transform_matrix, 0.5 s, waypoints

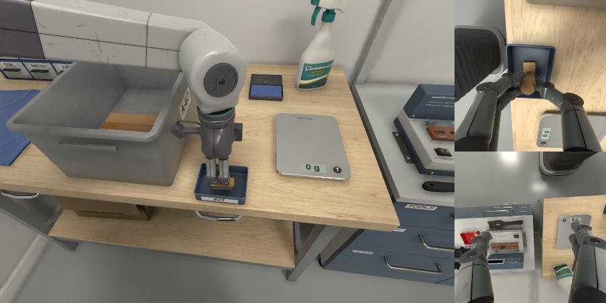R 488 -362 297, 0 0 -100, 0 100 0, 126, tips 0 -75 146, 12 74 147, -12 74 147. L 503 74 62, 0 0 -100, 100 0 0, 11, tips 0 14 145, 12 -15 146, -12 -13 146. Camera 224 11 454, 64 11 -76, 13 -99 -4
right matrix: -1.000 0.000 -0.002 0.488 0.000 1.000 -0.001 -0.362 0.002 -0.001 -1.000 0.297; gripper: 0.126; thumb: 0.000 -0.075 0.146; index: 0.012 0.074 0.147; middle: -0.012 0.074 0.147
left matrix: -0.004 1.000 -0.001 0.503 1.000 0.004 -0.001 0.074 -0.001 -0.001 -1.000 0.062; gripper: 0.011; thumb: 0.000 0.014 0.145; index: 0.012 -0.015 0.146; middle: -0.012 -0.013 0.146

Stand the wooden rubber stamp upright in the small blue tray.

right matrix: -1.000 0.000 -0.001 0.488 0.000 1.000 -0.001 -0.362 0.001 -0.001 -1.000 0.297
left matrix: -0.004 1.000 0.000 0.503 1.000 0.004 -0.002 0.073 -0.001 0.000 -1.000 0.059; gripper: 0.000; thumb: 0.000 0.005 0.142; index: 0.012 -0.006 0.143; middle: -0.012 -0.006 0.144
